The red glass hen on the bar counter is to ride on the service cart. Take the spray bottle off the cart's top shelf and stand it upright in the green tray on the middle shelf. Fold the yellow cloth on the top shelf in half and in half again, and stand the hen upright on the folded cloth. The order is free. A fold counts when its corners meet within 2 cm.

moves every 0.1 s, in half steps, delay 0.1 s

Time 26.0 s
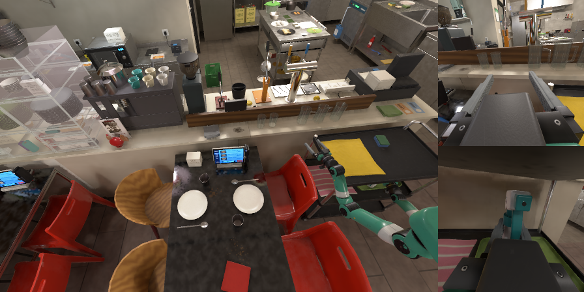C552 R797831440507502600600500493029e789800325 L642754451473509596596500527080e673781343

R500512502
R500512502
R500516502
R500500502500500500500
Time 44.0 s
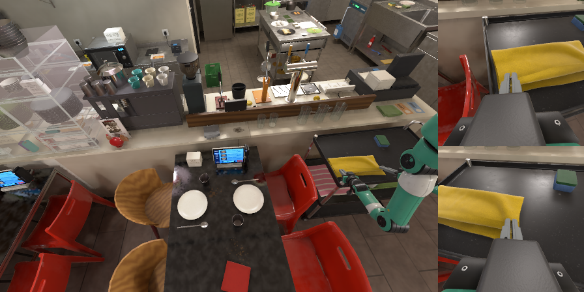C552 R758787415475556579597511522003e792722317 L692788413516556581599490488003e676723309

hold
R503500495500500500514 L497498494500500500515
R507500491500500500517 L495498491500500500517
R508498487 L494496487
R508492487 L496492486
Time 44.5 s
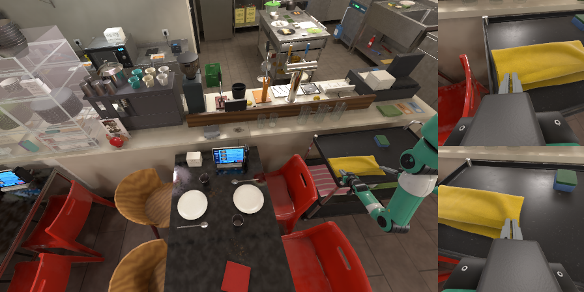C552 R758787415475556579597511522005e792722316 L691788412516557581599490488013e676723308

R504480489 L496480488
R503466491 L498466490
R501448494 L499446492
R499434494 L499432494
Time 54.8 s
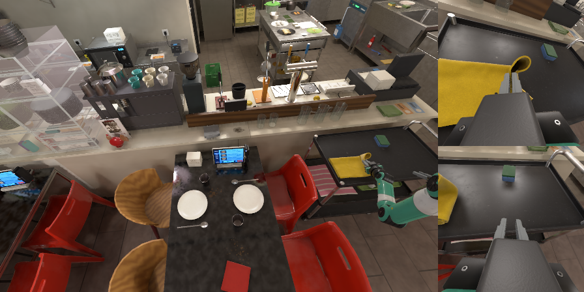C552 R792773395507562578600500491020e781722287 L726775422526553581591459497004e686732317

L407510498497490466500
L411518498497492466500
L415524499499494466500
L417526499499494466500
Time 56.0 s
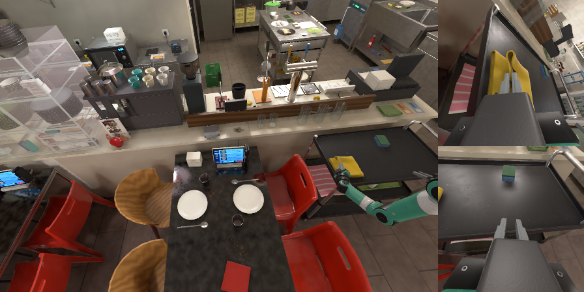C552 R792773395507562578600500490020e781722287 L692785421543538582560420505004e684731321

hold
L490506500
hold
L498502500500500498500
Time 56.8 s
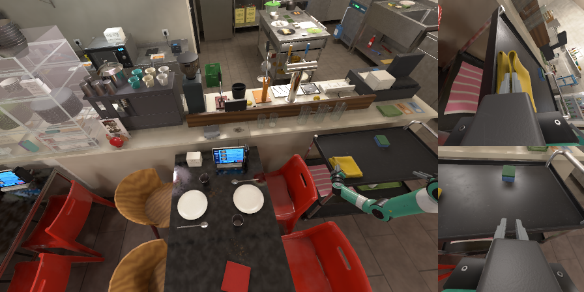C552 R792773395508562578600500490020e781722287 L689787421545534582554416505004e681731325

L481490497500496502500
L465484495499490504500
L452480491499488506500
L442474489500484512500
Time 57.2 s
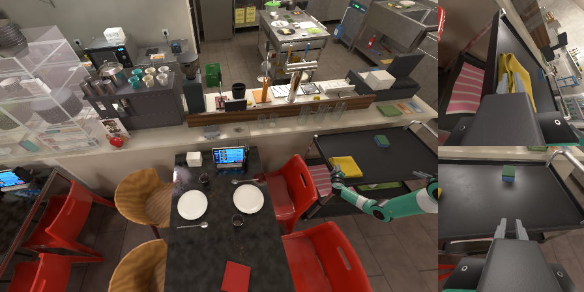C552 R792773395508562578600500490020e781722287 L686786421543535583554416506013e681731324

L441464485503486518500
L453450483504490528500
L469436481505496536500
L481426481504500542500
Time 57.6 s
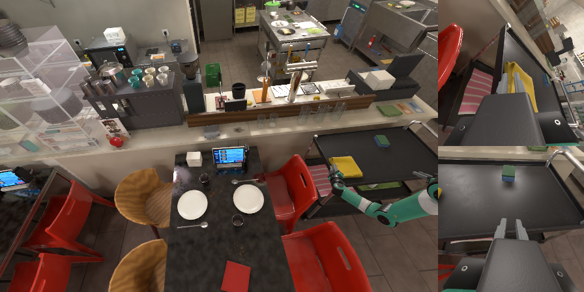C552 R792773395508562578600500490020e781722287 L678781419534537586561421510013e684731318

L489424481505500544500
L491432483506502538500
L494446487505502530500
L497466492503502520500
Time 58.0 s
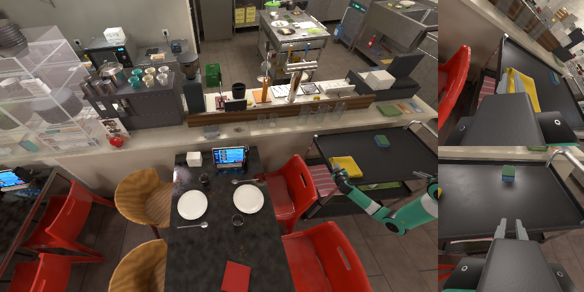C552 R792773395508562578600500490020e781722287 L675770416525542587577436508013e689731310

hold
hold
L500498500
hold
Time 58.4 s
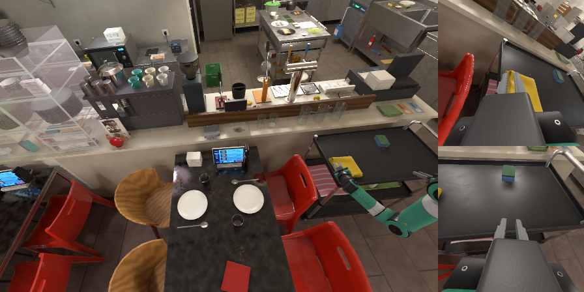C552 R792773395508562578600500490020e781722287 L675766415522543587582443507013e690731308

hold
R500496500 L500496500
R500484500e500484500 L500484500e500484498
R500466500e500466500 L500466500e502466498
R500446500e500450500 L500446500e502450498
R500432500e500442498 L500432500e502444498
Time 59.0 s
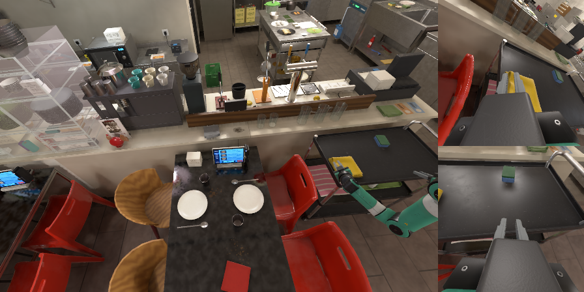C552 R792771395508562578600500490020e781721287 L675764415522543588582443507013e690729308

R500434500e500442498 L500434500e502442498
R500438500e500442500 L500436500e500442498
R500442500e500442500 L500442500e500442500
R500446500e500442500 L500446500e500442500
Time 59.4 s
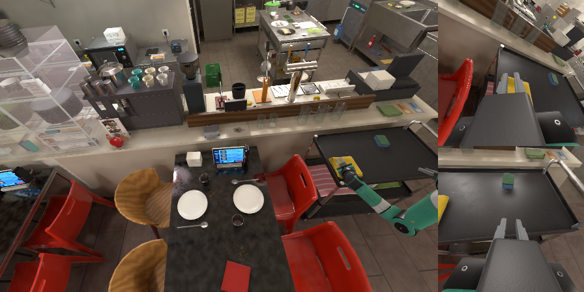C552 R792761395508562578600500490020e781712287 L675753415522543588582443507013e690721308

R500458500e500444502 L500458500e500444500
hold
hold
hold
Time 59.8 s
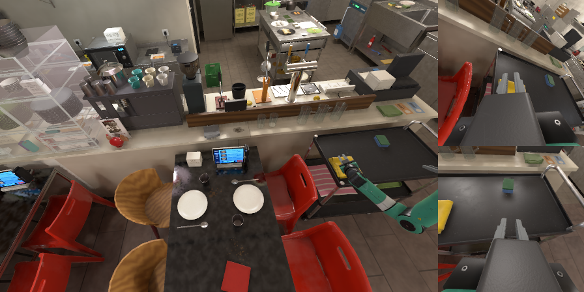C552 R792754395508562578600500490020e781703287 L675746415522543588582443507013e690712308

R500498500
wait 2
B500501500
B501506502
B503514506
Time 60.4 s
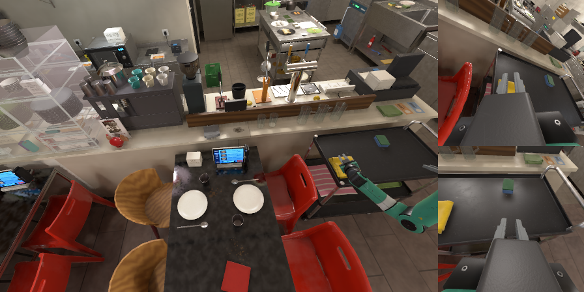C552 R792753395508562578600500490020e781702287 L675746415522543588582443507013e690711308

B505524510
B507533513
B509541517
B511548520
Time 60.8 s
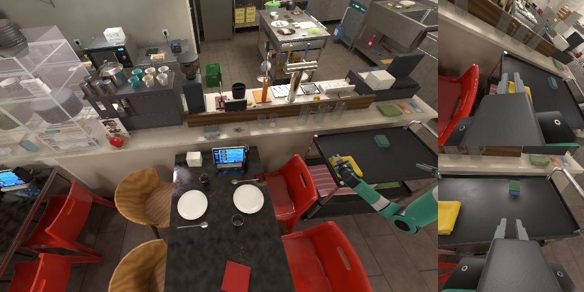C552 R782753397506562578600500493020e773702289 L664746414520543588582443509013e681711308

B512554522
B512560524
B513565526
B514568528
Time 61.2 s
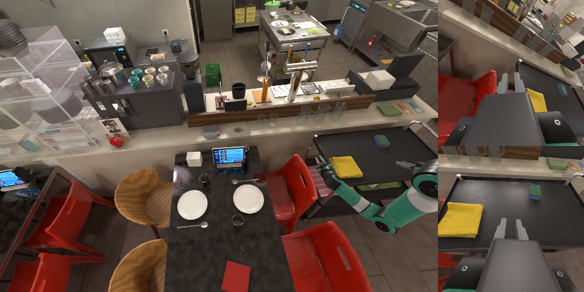C552 R754753403501562579600500499020e752702294 L635746412515543589581443514013e660711307

B514570529
B514571529
B514571529
B514569528
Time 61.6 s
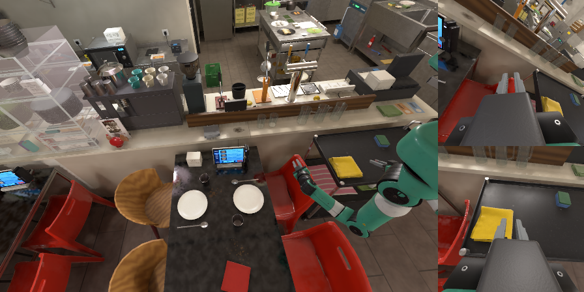C552 R717753407494562578600500508020e725703299 L598746407507543590579443521013e631711304

B513566527
B512561525
B512556523
B511550521
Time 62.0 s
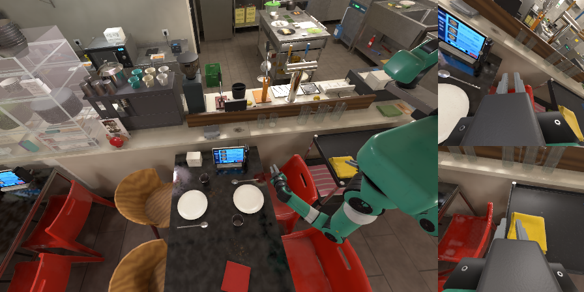C552 R682753409488562578599500515020e698702301 L563746399500543590578443527013e605711299

B509544518
B507536515
L502500500 B506527511
B504518507
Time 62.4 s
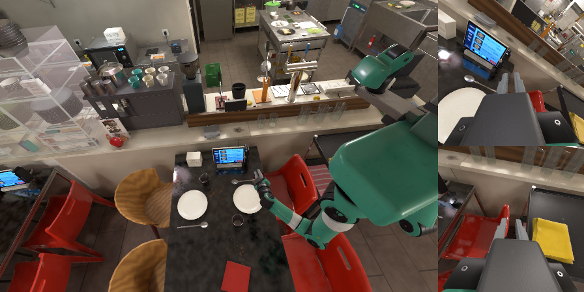C552 R658753408484562577598500521020e680702302 L540746392495543590576443531013e587711295

B502509504
B502505502
B505507504
B510516507
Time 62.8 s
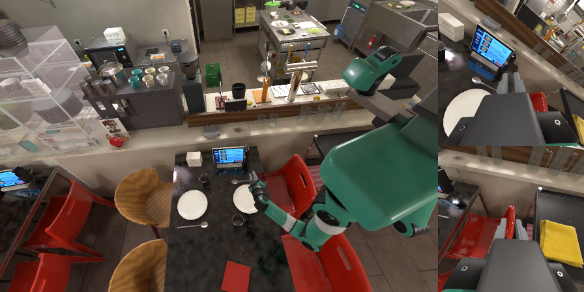C552 R652753408483562577598500522020e675702302 L534746390494543590575443532013e582711293

B514525510
B518533513
B522540517
B526546520
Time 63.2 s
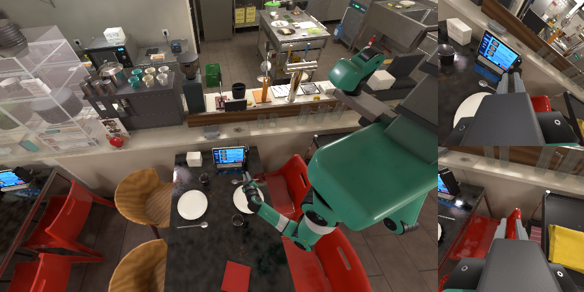C552 R639753410480562576597500525020e665702305 L521746389491543590575443534013e572711294

B528552522
B530556523
B532559525
B534562526
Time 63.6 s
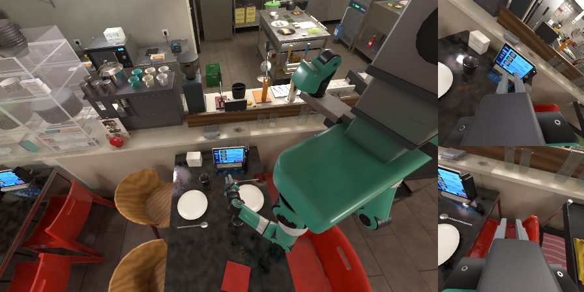C552 R609753413476562575595500531020e642702310 L493746384486543589572443539013e550711293

B535563527
B535564527
B534563527
B533561526
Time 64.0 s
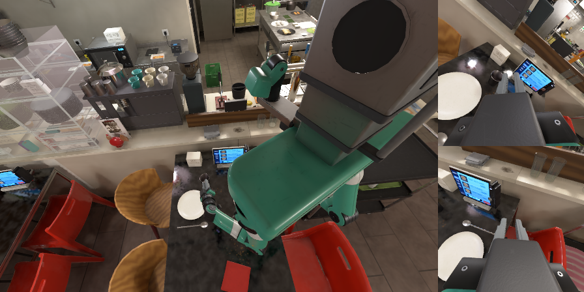C552 R572753415470562573592500538020e612702314 L458746377479543588569443544013e522711290

B532558524
B530555523
B527550521
B524544519
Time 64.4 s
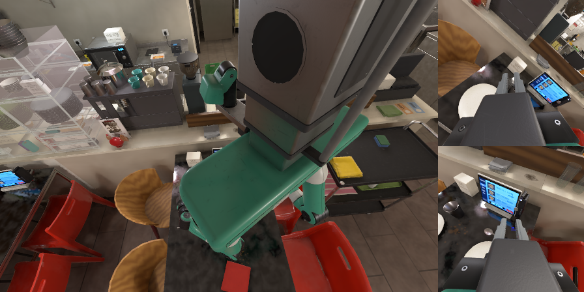C552 R537753413465562570589500545020e585702316 L426746368473543586566443549013e496711286

B521537516
B518531513
B513523510
B508515507
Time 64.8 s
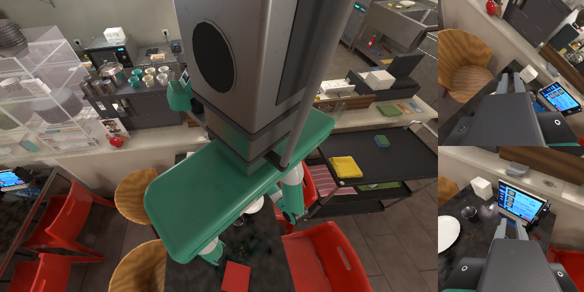C552 R513753411461562569587500549020e566702316 L405746360468543585563443552013e479711281

B504507503
B504504502
B508507504
B515513508
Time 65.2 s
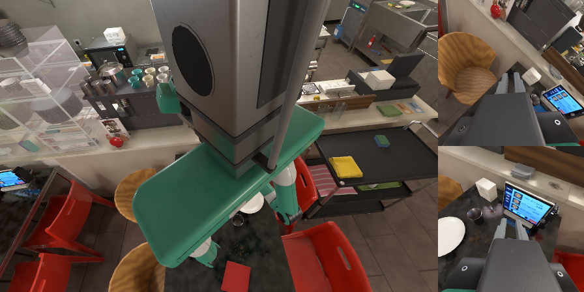C552 R507753410461562568586500550020e561702316 L400746358467543584562443553013e475711280

B522520511
B528527514
B533533518
B539537521
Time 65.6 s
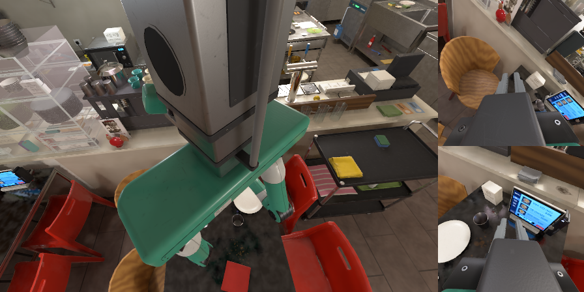C552 R494753412459562567585500553020e550702319 L388746356465543583561443555013e465711281

B543541523
B546544524
B549547526
B551549527
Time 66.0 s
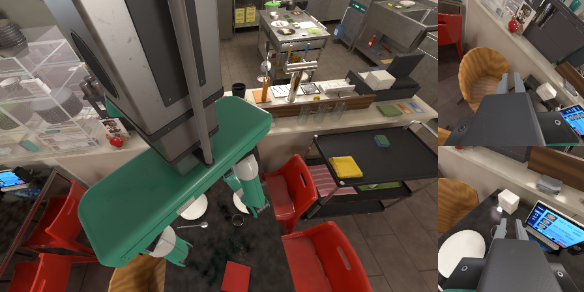C552 R463753413454562564581500558020e526702324 L361746351459543581557443559013e443711281

B552550528
B552551528
B551550528
B550548527
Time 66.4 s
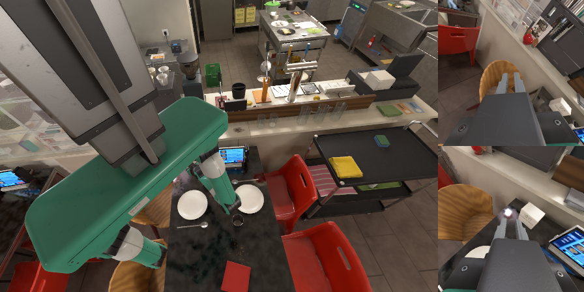C552 R426753412449562560576500565020e495702329 L329746342453543577552443563013e416711278

B547545525
B544542523
B540538521
B535533519
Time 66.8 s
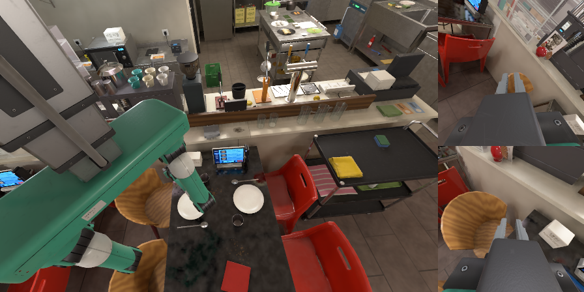C552 R391753409445562556571500570020e466702331 L300746331447543574547443567013e391711275

B530528516
B524523513
B517517509
B510510506
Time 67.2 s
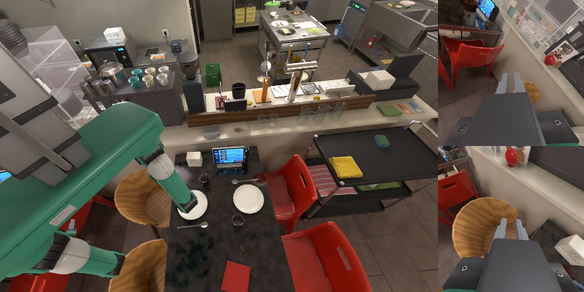C552 R368753405442562553568500573020e448702331 L281746323444543571544443569013e376711271

B505504503
B506502502
B512505505
B521510509
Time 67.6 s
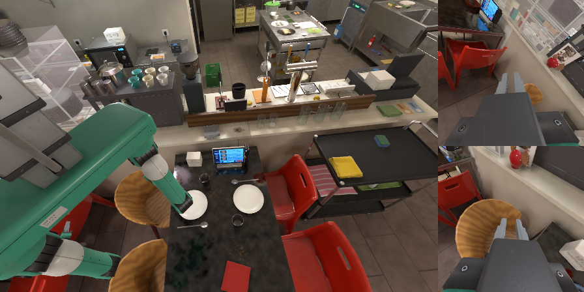C552 R363753404442562553567500574020e443702331 L277746321443543570543443570013e372711270

B529514513
B537518515
B544521518
B550524521
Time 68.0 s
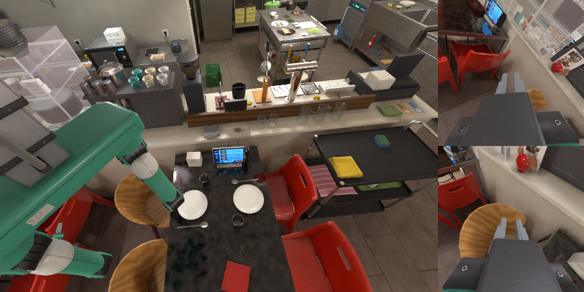C552 R348753404440562551564500576020e430702334 L265746319441543568541443571013e361711271

B555527524
B559529526
B562530527
B564531527
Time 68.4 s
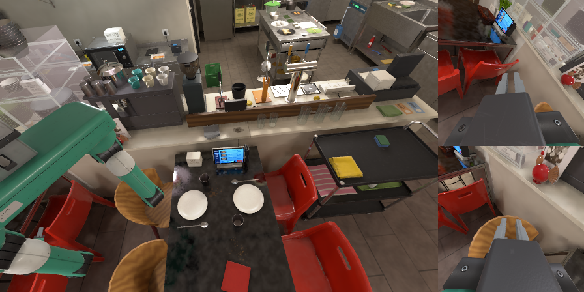C552 R317753404437562546559500581020e404702339 L240746313436543564536443574013e339711272

B565532527
B564532528
B563531528
B560530526
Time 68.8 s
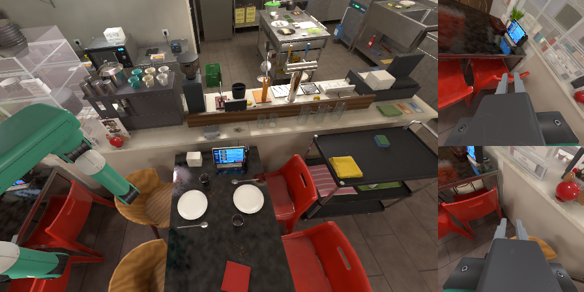C552 R280753400433562541552500585020e372702343 L210746304431543559530443576013e313711270

B557528524
B553526523
B548523521
B541519518
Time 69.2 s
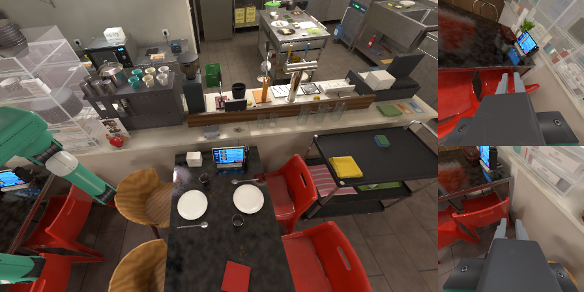C552 R247753395430562536546500589020e343702344 L184746293427543554524443578013e289711267

B534516514
B526512511
B518509508
B510505505
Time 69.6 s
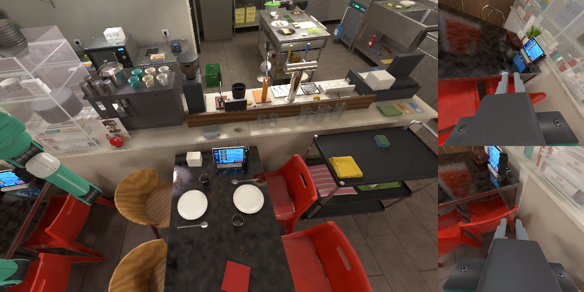C552 R227753390429562533542500591020e325702344 L169746286425543550521443579013e275711265

hold
hold
hold
hold
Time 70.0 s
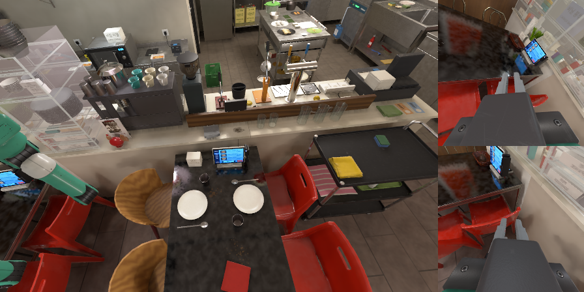C552 R224753389428562533541500591020e322702344 L167746284424543550520443580013e272711264

hold
R511500517505500495500
R522502535512502488509
R536504561519504481500
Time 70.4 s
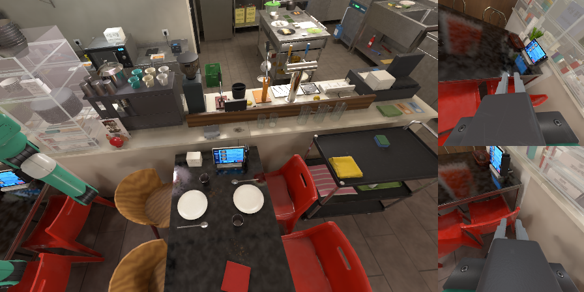C552 R224753390429562533541498591020e322702343 L167746284424543550520443580013e273711264

R549504582526504474516
R561504596530504469500
R571504604531502465508
R576504610533502463500
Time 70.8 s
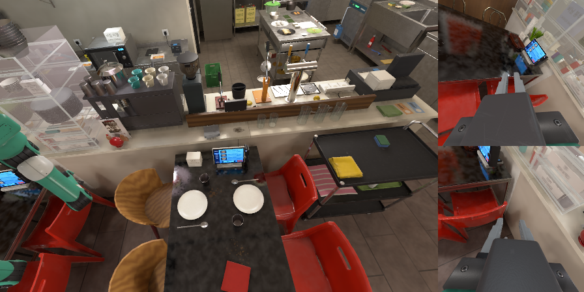C552 R232754402438566543541481589042e316703337 L167746284424543550520443580013e272711264

R578504615532500461507
R583502619532500461500
R586500622532498461507
R590498624532498461500
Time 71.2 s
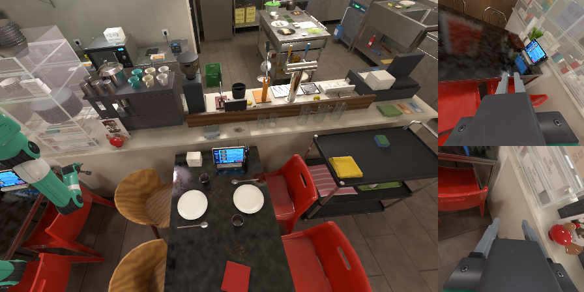C552 R243754419452569554535459584056e305705333 L167746284424543550520443580013e272711264

R592496623532496461507
R594496623530496461500
R596494623531494463507
R595492621529492463500
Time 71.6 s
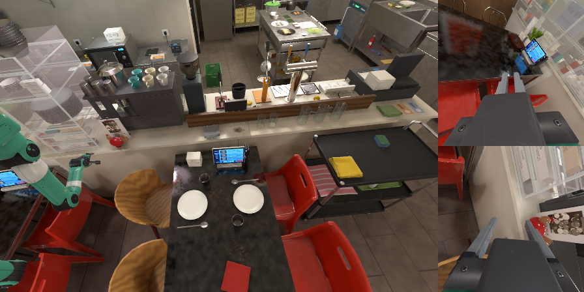C552 R257754438464567564522439576070e294709338 L167746284424543550520443580013e272711264

R595490619529492463509
R591488616527492464500
R587488608523492466500
R573490590518494471500
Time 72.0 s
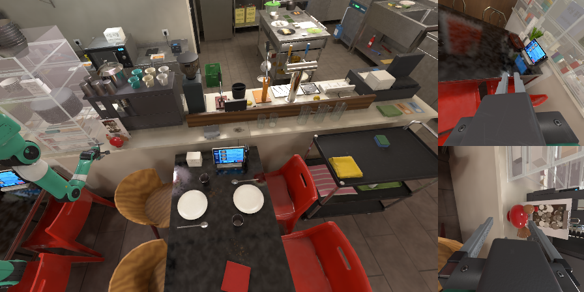C552 R271752456472563572506426567080e289711349 L167746284425543550520443580013e272711264

R557492568515496477500
R535494541
R519498521
hold
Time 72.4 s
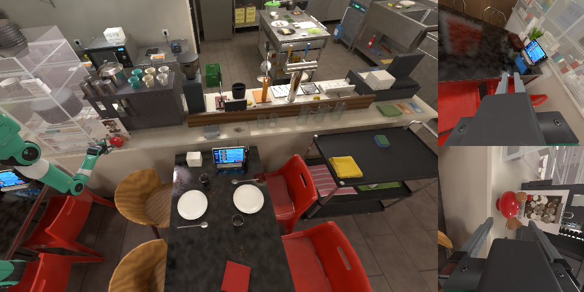C552 R280751467477561576495421561080e289712359 L167746284424543550520443580013e272711264

hold
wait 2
B501499500
B508496500
B518491500
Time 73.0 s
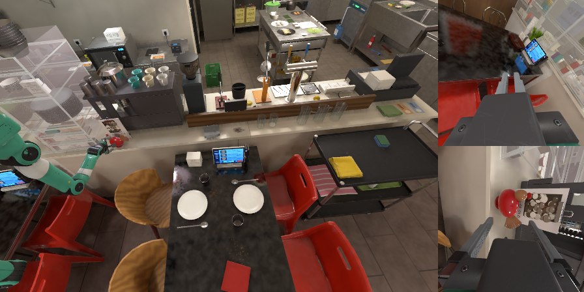C552 R281751467478561577495421561080e289712360 L167746284424543550520443580013e272711264

B526488500
B523489500
hold
hold
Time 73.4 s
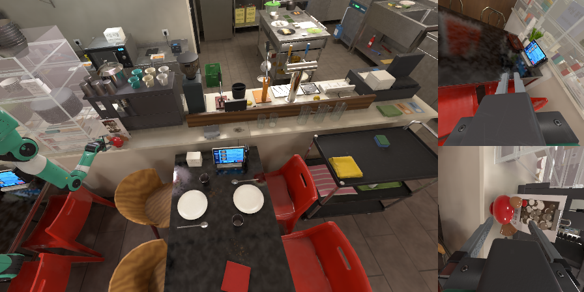C552 R273751474478560577495421561080e282712366 L159746291424543550520443580013e265711271

hold
hold
hold
hold
